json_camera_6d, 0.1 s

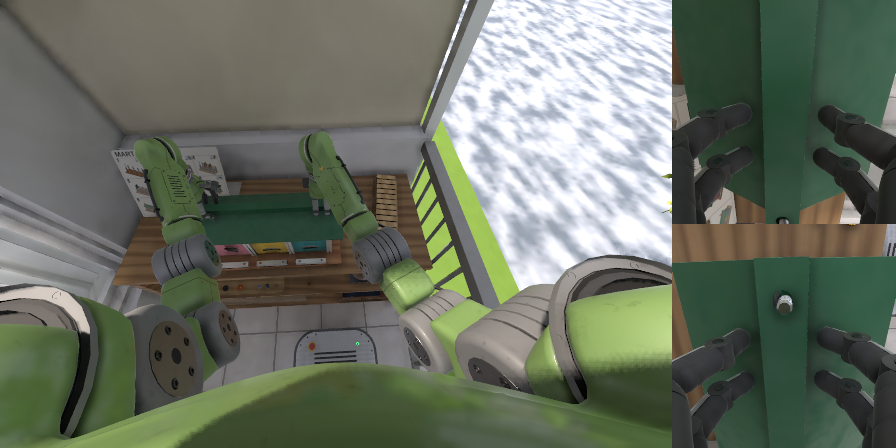R -51 -70 794, -1 48 88, 5 88 -48, 48, tips 19 -32 147, 18 32 147, -18 32 147, -18 -32 146. L -445 -53 781, -1 48 88, 5 88 -48, 48, tips 19 32 146, 18 -32 147, -18 -32 147, -18 32 147. Base. Camera 893, 0 -50 -87
{"right": {"position": [-0.051, -0.070, 0.794], "rotation": [0.999, -0.041, 0.034, 0.052, 0.878, -0.475], "gripper": 0.048, "thumb": [0.019, -0.032, 0.147], "index": [0.018, 0.032, 0.147], "middle": [-0.018, 0.032, 0.147], "ring": [-0.018, -0.032, 0.146]}, "left": {"position": [-0.445, -0.053, 0.781], "rotation": [0.999, -0.042, 0.032, 0.052, 0.876, -0.479], "gripper": 0.048, "thumb": [0.019, 0.032, 0.146], "index": [0.018, -0.032, 0.147], "middle": [-0.018, -0.032, 0.147], "ring": [-0.018, 0.032, 0.147]}, "base": [0.000, 0.000, 0.000]}

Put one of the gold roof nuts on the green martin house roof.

{"right": {"position": [-0.050, -0.072, 0.791], "rotation": [0.999, -0.041, 0.034, 0.052, 0.878, -0.475], "gripper": 0.047, "thumb": [0.019, -0.032, 0.147], "index": [0.018, 0.031, 0.147], "middle": [-0.018, 0.032, 0.147], "ring": [-0.018, -0.032, 0.146]}, "left": {"position": [-0.445, -0.053, 0.781], "rotation": [0.999, -0.042, 0.032, 0.052, 0.876, -0.479], "gripper": 0.048, "thumb": [0.019, 0.032, 0.146], "index": [0.018, -0.032, 0.147], "middle": [-0.018, -0.032, 0.147], "ring": [-0.018, 0.032, 0.147]}, "base": [0.000, 0.000, 0.000]}
